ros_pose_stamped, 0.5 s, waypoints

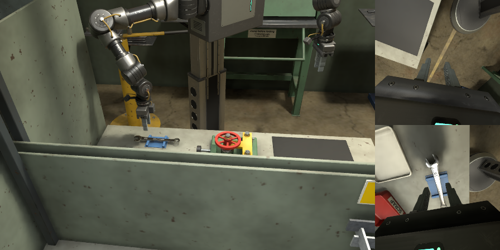R 154 -566 102, 0 0 -100, -73 68 0, 40. L 535 118 330, 0 0 -100, -85 53 0, 33. Camera 1296 -1086 1019, -67 44 -60, 57 82 -4
right_pose: {position: {x: 0.1539, y: -0.5659, z: 0.1016}, orientation: {x: 0.399, y: -0.917, z: -0.001, w: 0.000}}
right_gripper: {position: 0.0401}
left_pose: {position: {x: 0.5355, y: 0.1183, z: 0.3297}, orientation: {x: -0.487, y: 0.874, z: -0.001, w: 0.001}}
left_gripper: {position: 0.0333}

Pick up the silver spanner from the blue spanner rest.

right_pose: {position: {x: 0.1699, y: -0.5511, z: 0.0279}, orientation: {x: 0.398, y: -0.917, z: 0.000, w: 0.000}}
left_pose: {position: {x: 0.5365, y: 0.1186, z: 0.3290}, orientation: {x: -0.486, y: 0.874, z: -0.001, w: 0.000}}
